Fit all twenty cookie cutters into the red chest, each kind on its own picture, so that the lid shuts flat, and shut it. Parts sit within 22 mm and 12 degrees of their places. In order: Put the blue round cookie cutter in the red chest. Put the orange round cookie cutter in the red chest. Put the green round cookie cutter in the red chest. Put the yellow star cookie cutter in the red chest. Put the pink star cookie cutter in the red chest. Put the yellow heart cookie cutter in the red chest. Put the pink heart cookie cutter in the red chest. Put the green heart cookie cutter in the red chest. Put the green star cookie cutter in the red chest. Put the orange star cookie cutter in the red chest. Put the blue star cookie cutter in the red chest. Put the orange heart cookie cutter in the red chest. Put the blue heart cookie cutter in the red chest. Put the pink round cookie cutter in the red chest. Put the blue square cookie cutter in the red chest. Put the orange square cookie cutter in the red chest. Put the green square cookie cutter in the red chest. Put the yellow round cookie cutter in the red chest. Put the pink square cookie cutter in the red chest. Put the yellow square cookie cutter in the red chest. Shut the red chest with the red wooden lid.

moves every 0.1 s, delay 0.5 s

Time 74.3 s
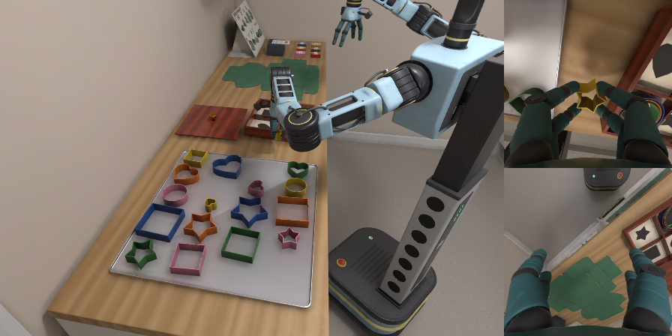C539 R608603610499600501423500437112t519434631i519566631m481566631r481434631e676580592 L528658512500600498497502600021t519518630i519481630m481483630r481517630e537608434

L528499554t500494498i500512496m500506498r500491497
L527499554
L527500553
L527500551
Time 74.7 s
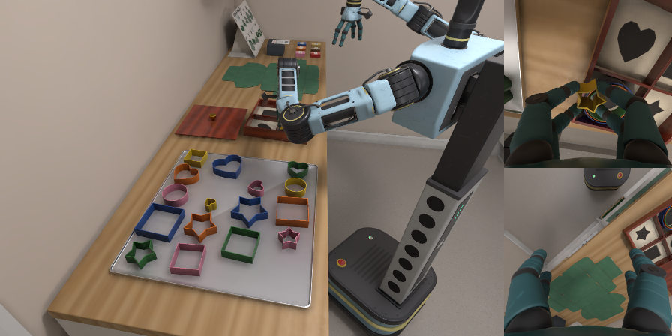C539 R608603610499600501423500437112t519434631i519566631m481566631r481434631e676580592 L536658531500600497497503600020t519518630i519481630m481484630r481517630e537616454

L525500546
L522500539
L517501530
L512502520
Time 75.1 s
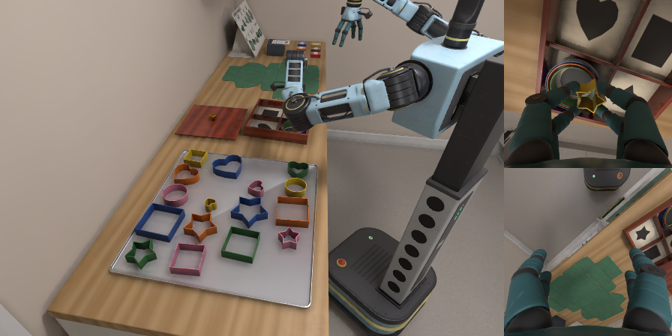C539 R608603610499600501423499437112t519434631i519566631m481566631r481434631e676580592 L545657550500600497497503600020t519518630i519481630m481484630r481517630e541617473

L507503511
Lt500496499i500510497m501504499r500493498
L501503501t500497499i501508497m501502499r501495498
L501504499
